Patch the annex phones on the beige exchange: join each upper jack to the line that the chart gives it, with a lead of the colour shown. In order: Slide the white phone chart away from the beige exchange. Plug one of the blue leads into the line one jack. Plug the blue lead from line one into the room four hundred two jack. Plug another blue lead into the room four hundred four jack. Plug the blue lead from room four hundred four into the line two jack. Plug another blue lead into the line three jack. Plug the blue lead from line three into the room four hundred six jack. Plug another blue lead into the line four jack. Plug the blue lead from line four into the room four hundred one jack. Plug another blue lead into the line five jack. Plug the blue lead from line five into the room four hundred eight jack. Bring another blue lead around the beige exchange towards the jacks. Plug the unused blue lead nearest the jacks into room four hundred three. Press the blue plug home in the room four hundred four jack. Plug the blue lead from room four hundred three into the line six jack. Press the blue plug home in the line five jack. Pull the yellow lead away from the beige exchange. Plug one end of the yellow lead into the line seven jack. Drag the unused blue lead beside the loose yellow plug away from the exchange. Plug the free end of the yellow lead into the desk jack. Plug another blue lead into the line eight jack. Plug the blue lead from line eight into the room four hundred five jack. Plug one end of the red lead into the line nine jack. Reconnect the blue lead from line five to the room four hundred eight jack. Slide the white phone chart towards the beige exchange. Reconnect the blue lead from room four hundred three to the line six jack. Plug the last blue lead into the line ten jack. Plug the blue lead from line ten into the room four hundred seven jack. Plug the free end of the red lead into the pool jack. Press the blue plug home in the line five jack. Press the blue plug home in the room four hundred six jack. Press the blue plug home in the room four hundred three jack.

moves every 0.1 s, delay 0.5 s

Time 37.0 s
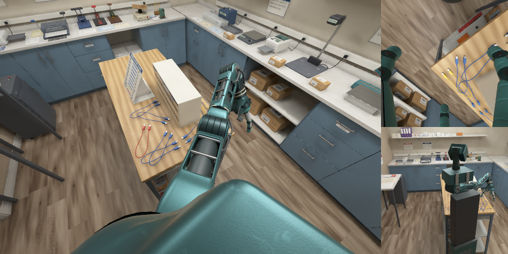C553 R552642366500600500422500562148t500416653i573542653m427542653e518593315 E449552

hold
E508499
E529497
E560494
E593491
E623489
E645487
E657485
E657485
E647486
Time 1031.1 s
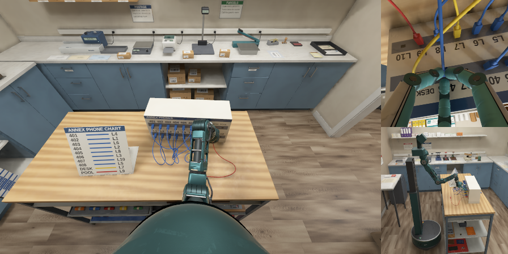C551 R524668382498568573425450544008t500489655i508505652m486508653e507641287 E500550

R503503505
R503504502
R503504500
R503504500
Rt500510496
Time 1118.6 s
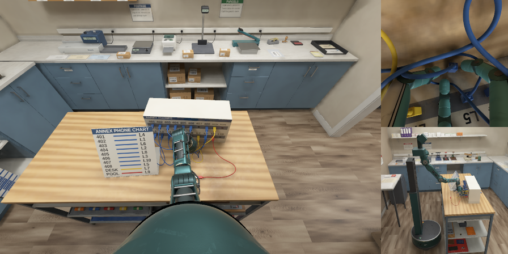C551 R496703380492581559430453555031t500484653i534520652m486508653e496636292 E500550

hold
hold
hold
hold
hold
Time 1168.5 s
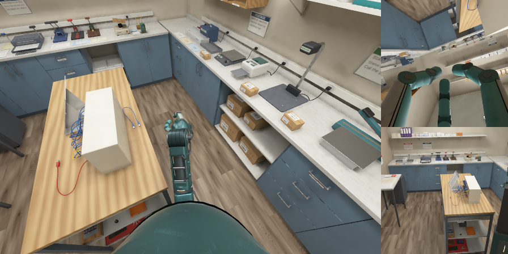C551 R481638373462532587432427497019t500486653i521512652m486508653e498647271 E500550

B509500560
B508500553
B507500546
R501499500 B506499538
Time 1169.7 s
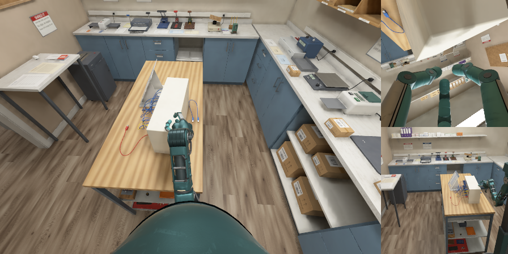C551 R481638373462532587432427497019t500486653i521512652m486508653e498647271 E500550

hold
hold
hold
B500500500
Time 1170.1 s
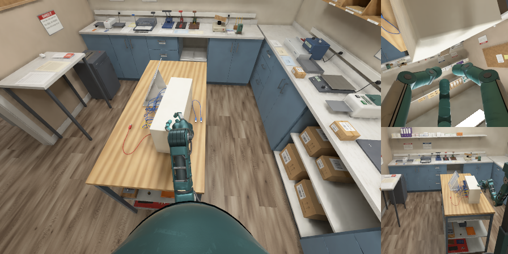C551 R482638373462532587432427497019t500486653i521512652m486508653e498647271 E500550

B505500500
B518500500
B531500503
B536501509
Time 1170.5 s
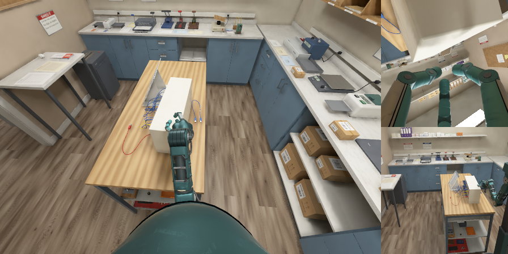C551 R481638373462532587432427497019t500486653i521512652m486508653e498647271 E500550

B528501510
hold
hold
hold
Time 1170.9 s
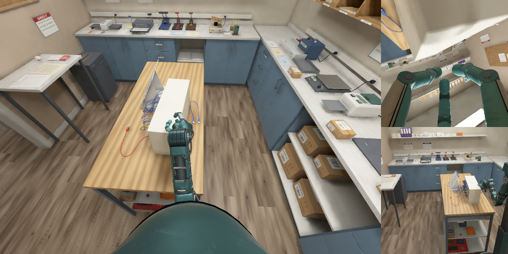C550 R482637374462532587432427497019t500486653i521512652m486508653e498648272 E500550

hold
hold
hold
hold
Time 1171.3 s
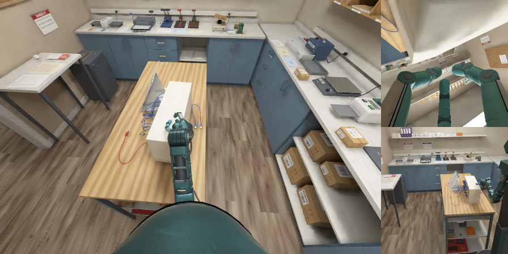C551 R481639371462533586432427498019t500486653i521512652m486508653e499647267 E500550

hold
hold
R508494498498501498500 B500500500
R518492506495503497500
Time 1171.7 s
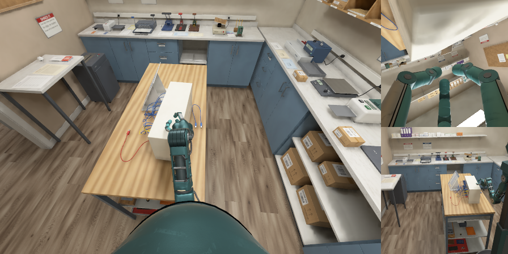C551 R481637373462532587432427497019t500486653i521512652m486508653e498647273 E500550

R528491518492505496500
R534492526489507495500
R533494532488508496500
R529497534488508497500
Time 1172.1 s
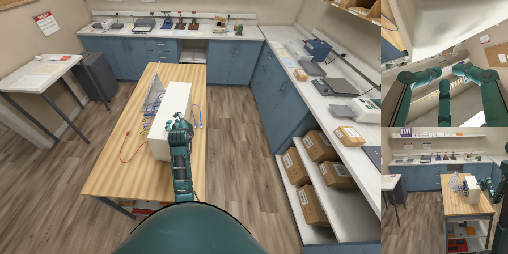C551 R482637373462533587432427498019t500486653i521512652m486508653e499647272 E500550

R525499537489507498500
R522501540491507498500
R521503542492507498500
R521505543492507498500
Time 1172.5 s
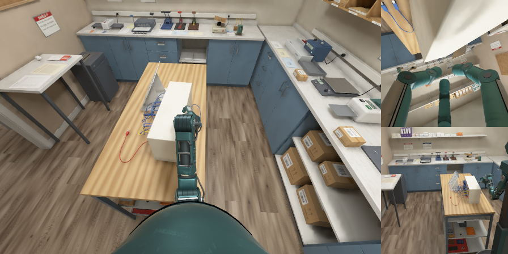C551 R494634380471545584428432512019t500486653i521512652m486508653e500642282 E500550

R521505542493507497500
R522504539495507497500
R525500536497506497500
R527497532498505497500
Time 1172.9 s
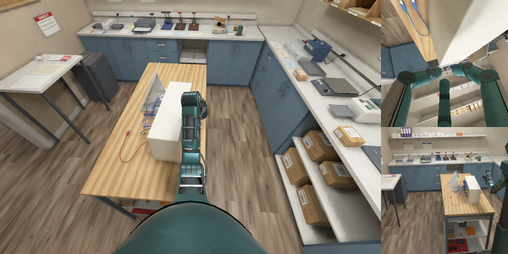C551 R504635397481558579428437529019t500486653i521512652m486508653e502630300 E500550

R523496524500503497500
R516497515500502498500
R507499507
R502498502
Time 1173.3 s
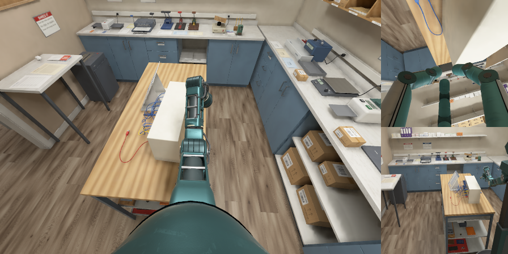C551 R513637413490566575429443541019t500486653i521512652m486508653e504613313 E500550

hold
hold
Rt500506500i501501500
hold
